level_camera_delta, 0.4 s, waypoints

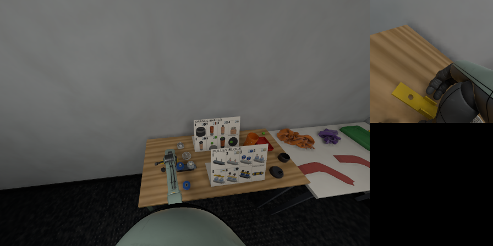R -132 957 547, 1 100 3, -12 -3 99, 54, tips 19 18 148, 31 91 150, 8 91 150, -13 48 79. Base. Head -5 43. Camera 976, 0 69 73, 100 0 0

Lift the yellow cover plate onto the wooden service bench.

R502490498500500500501t500500501i500500500m501500500r500500500 E499501
